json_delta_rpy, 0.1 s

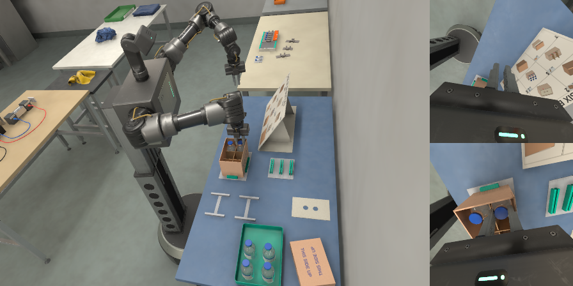R 434 29 125, 1 0 -100, 98 -17 1, 27. L 431 349 297, 0 0 -100, 99 13 0, 12. Base. Camera 564 -1090 1222, -17 71 -69, 98 7 -17

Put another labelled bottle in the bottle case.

{"right": {"position": {"x": 0.2, "y": 0.2, "z": -1.0}, "rotation": {"roll": -0.1, "pitch": 0.1, "yaw": 0.0}, "grip": 0.00}}
